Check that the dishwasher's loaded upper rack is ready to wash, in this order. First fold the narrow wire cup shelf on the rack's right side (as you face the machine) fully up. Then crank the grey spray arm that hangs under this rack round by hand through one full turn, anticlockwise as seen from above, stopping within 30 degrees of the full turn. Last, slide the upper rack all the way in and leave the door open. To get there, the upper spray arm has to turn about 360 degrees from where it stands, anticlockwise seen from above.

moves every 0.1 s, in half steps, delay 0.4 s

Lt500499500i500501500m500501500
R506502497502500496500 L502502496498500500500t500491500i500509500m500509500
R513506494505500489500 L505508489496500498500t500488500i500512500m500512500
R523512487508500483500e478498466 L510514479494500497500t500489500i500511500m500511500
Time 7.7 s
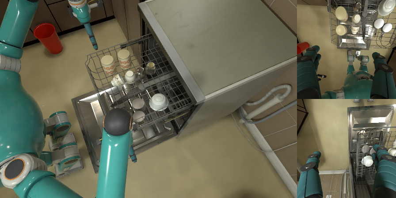C566 R486675286500600500460500592126t500425646i512574647m488574647e470650221 L447655394500600500540500408126t500575645i512426647m488426647e390631428

R532518482509498475500 L511518473491500495500t500491500i500511500m500511500
R536520482511498471500 L513520468489500495500t500493500i500511500m500511500
R536522482513496468500 L515522468487500495500t500494500i500511500m500511500
R536524482511496469500 L514522466487500495500t500494500i500509500m500509500
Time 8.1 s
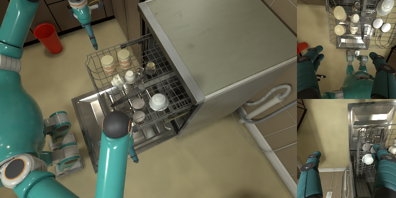C566 R488676285506600503460500592126t500425646i512574647m488574647e469651219 L447656392501600498540498408113t500566646i512436647m488436647e390631428

R532522482511496469500 L512522466489500495500t500494500i500504500m500504500
R530524485508494467500 L513522468489500495500t500493500i500503500m500503500
R530524485508492467500 L513522468487500495500t500500501i500503500m500503500
R530526485509492469500 L512522466487500495500t500490500i500512499m500512499
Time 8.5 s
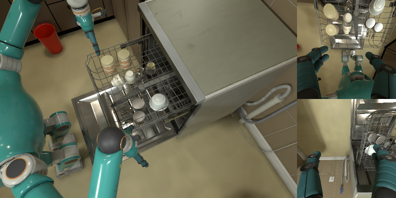C566 R497681280530595512458502591126t500425646i512574647m488574647e460652206 L451661384505599489540488409090t500556646i512449647m488449647e392634429

R526528483507492469500 L512524466489500495500t500497500i500501500m500501500e502508504
R525530485504490467500 L513524468489500493500t500490499i500506500m500506500
R523530487504490467500 L513524470487500493500t500502499i500495500m500495500
R521530488504490467500 L515524470487500495500i500496500m500496500
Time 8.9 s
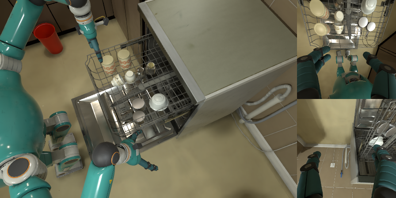C566 R505686277552583520455507589126t500425646i512574647m488574647e449651197 L454666376508598480539478411080t500551647i512454647m488454647e394637429

R521530488502490468500 L515524470487500495500
R519530488500488468500 L513522468489500495500
R517532488500486468500e479502490 L513522468489500495500
R515534488498486468500 L513522468487500495500
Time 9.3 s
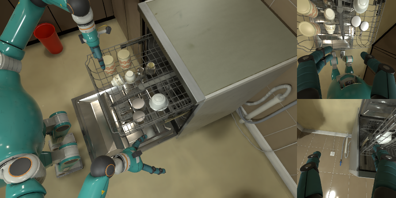C566 R510692275567570526451515586126t500425646i512574647m488574647e441649192 L456671370512595473538470413073t500546646i512456647m488456647e394639430

R513532491498486466500 L513524470487500495500
R511532491496486466500 L513526470489500495500
R511534491495486468500 L515526468489500495500
R509534493495486468500 L515524468489500495500e508512499
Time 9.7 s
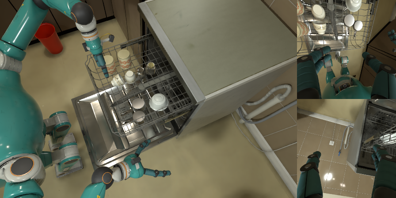C566 R514699272579552533448527581126t500425646i512574647m488574647e435648189 L459675362515592465537461415079t500549645i512453647m488453647e396642430

R507534493495486468500 L515526468487500495500
R507532493493486469500 L513524468487500493500
R506532495490484467500 L513526468489500493500
R502532498491484469500 L513526468489500495500
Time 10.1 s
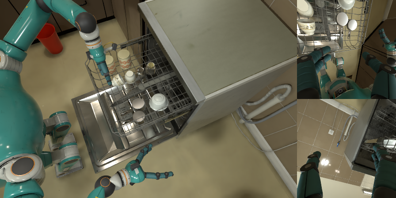C566 R517706270585533540449542575126t500425646i512574647m488574647e435650189 L463681355518588457535453419079t500549645i512453647m488453647e398646430

R500536496491484469500 L513528468489500495500
R500536496489486469500 L513528470489500495500
R498534496489486469500 L513526470487500495500
R498534496489486471500 L515526470487500495500
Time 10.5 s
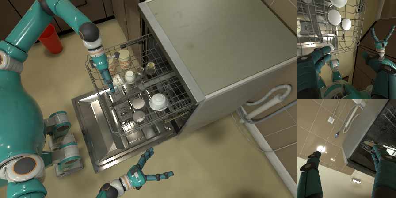C566 R518714269586513550453560565126t500425646i512574647m488574647e443656191 L466687347522583449533444424079t500549645i512453647m488453647e401651430

R496536498487486471500 L515528468489500495500e511516495
R496534498485486471500 L513528468489500495500
R494534499485486471500 L513528468489500495500
R494534501485486471500 L513530470489498495500
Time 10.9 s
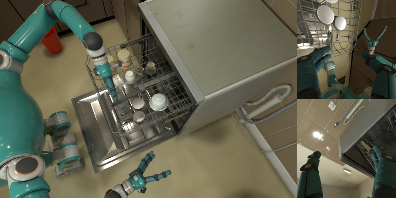C566 R518721268582500558461574555126t500425646i512574647m488574647e449660194 L469693341525578442531437429079t500549645i512453647m488453647e404655430

R492534499485486471500 L513526470489500495500
R490534499485488473500 L511526471489500495500
R490534499483488474500 L513528468487500495500
R490532499483488472500 L513530468487500495500
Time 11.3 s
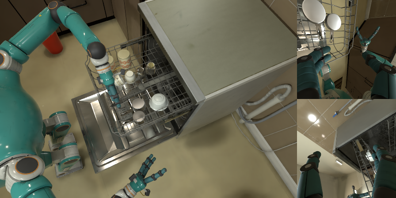C566 R516728268573490567473586543126t500425646i512574647m488574647e455667198 L472699334527572436529431434079t500549645i512453647m488453647e407659428

R490532499483488472500 L513528470489500493500
R490530499483488476500 L513526472491500495500
R490526501486490479500 L512524477492498497500
R492520501490494483500 L508520483494498497500
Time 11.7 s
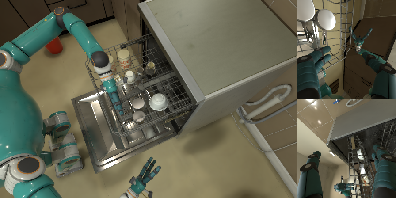C566 R514735268563484576489595529126t500425646i512574647m488574647e459675201 L475705327530565430526424440079t500549645i512453647m488453647e410666426

R494514501493496489500e509508509 L505516487496500498500
R496508500495496494500 L503508492498500498500e506502497
R500502500498498498500
hold
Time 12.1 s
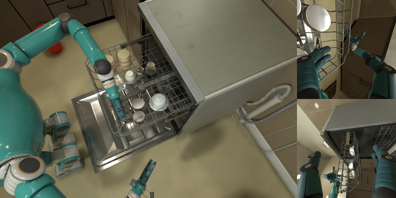C566 R511742268554482582505598518126t500425646i512574647m488574647e461681204 L477710321532559426524419446079t500549645i512453647m488453647e413672424

hold
hold
hold
L502508498498500500500
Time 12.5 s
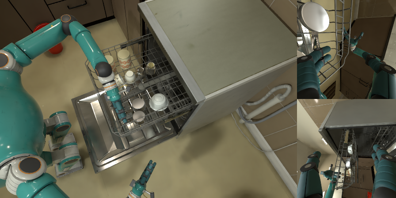C566 R511743268551483584509599515126t500425646i512574647m488574647e463682205 L478712319533558425523418447079t500549645i512453647m488453647e414673423

L503516494
L503520490
L504520485
L508518481
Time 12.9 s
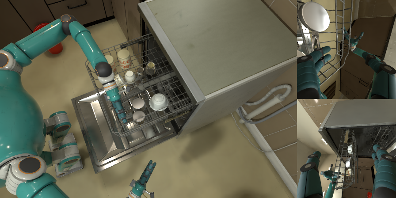C566 R511743268551483584509599515126t500425646i512574647m488574647e463682205 L478712319533557425523418447079t500549645i512453647m488453647e414674423

L510514481
L510510479
L510504479
L510500479
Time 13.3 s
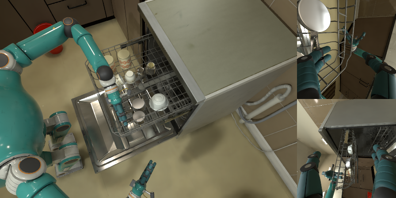C566 R511743268551483584509599515126t500425646i512574647m488574647e463682205 L479716317533557425523418448079t500549645i512453647m488453647e415676421

L508500483
L507498487
L503496492
L502494498
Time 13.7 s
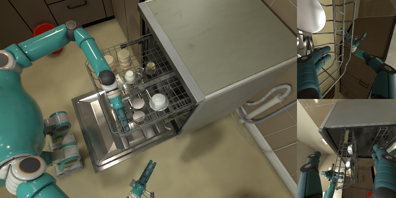C566 R511743268551483584509599515126t500425646i512574647m488574647e463682205 L481718312533557425523418448079t500549645i512453647m488453647e419677417

L500492502
L500492500506502503500
L502492496513502505500
L503492494517500506500
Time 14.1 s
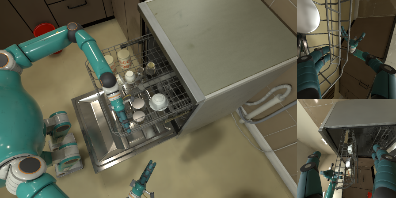C566 R511743268551483584509599515126t500425646i512574647m488574647e463682205 L482717309533557425523418448079t500549645i512453647m488453647e421677415

L503492492517498508500e517458474
L503490492517500508500
L503490492517500506500
L505492491517500506500i500501500m500501500
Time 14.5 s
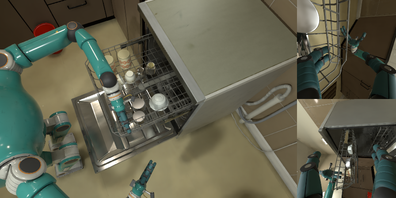C566 R511743268551483584509599515126t500425646i512574647m488574647e463682205 L482716309531563428525422442080t500549645i512452647m488452647e422674413

L505492489519500508500
L505494489519500508500
L505494489517500508500m500502500
L505496489517500506500i500502500
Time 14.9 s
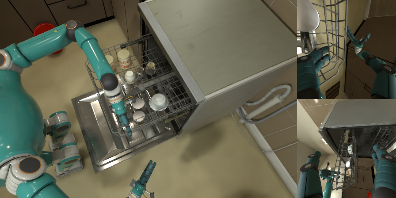C566 R511743268551483584509599515126t500425646i512574647m488574647e463682205 L483714307527574438530433432080t500549645i512452647m488452647e426665405

L505496489517500506500
L505496489515500506500
L503496490511500505500
L503498492510500503500
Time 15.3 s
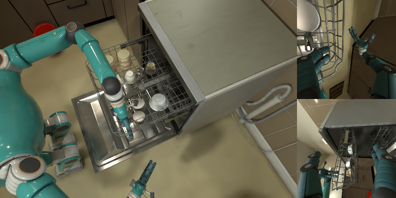C566 R511743268551483584509599515126t500425646i512574647m488574647e463682205 L484714306522582447533443425080t500549645i512452647m488452647e429661399

L503498494508500503500
hold
hold
Li500502499
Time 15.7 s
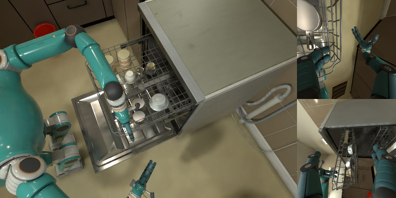C566 R511743268551483584509599515126t500425646i512574647m488574647e463682205 L485713304519588456535452419080t500549645i512452647m488452647e432658392

Lm500502499
L500500498502500500500
L499500494508500503500i500501500
L501500490513500505500m500501500
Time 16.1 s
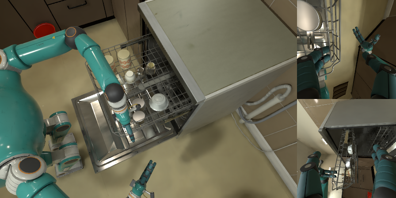C566 R511743268551483584509599515126t500425646i512574647m488574647e463682205 L485713303518589459536455418080t500549645i512453647m488452647e432657389

L504498485515500506500
L505500487513500507500
L503500488511500505500
L503498490508500503500
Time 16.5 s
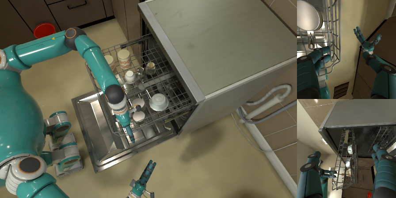C566 R511743268551483584509599515126t500425646i512574647m488574647e463682205 L485713302516592463536460416079t500549645i512453646m488453646e433655385

L503498494506500501500i500501501m500501501
L502500496504500502500
hold
L502500498502500500500
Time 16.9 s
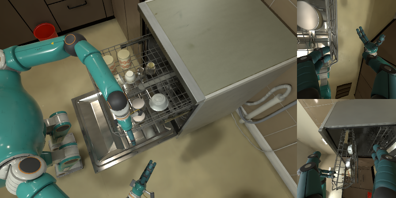C566 R511743268551483584509599515126t500425646i512574647m488574647e463682205 L486713300512595470538468413079t500549645i512453646m488453646e434654378

Li500501500m500501500
L500500500
hold
hold
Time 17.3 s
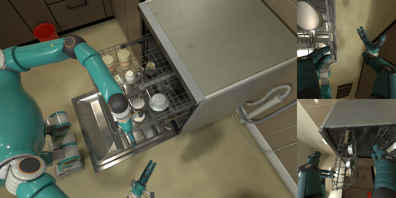C566 R511743268551483584509599515126t500425646i512574647m488574647e463682205 L486713299511596473538471412080t500549645i512452647m488452647e435654375

L502498498500498500500i500500499m500500499
L504498496502498502500
L504498496
L504498496m500501500
